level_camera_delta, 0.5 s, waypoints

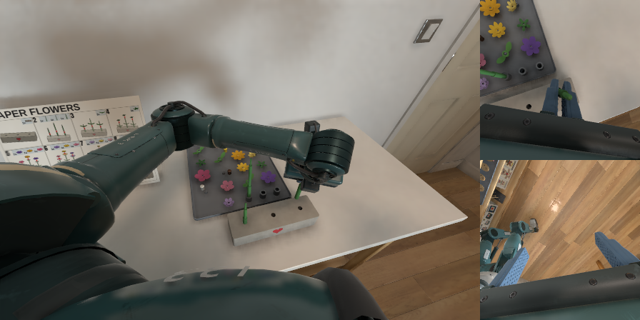R 575 208 -139, 0 100 0, 90 0 -44, 110. L 166 378 319, 13 87 48, 97 1 -26, 8. Base. Head 26 44. Camera 1356, 0 70 72, 100 0 0

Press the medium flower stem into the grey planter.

R500499500 L511519482500500500493 B500500500 E500500
